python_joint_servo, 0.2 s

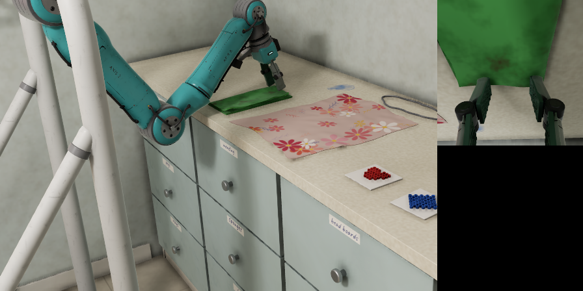R joints -9 28 104 -3 -114 7, 931 93 32, 31 1 -95, -1 100 0, 44. Camera 35 -1389 600, 39 83 -40, 89 -46 -9
arm.servo_j([-0.162, 0.482, 1.815, -0.048, -1.985, 0.122])
arm.gripper.move(0.044)

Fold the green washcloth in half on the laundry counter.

arm.servo_j([-0.162, 0.475, 1.794, -0.047, -1.969, 0.128])
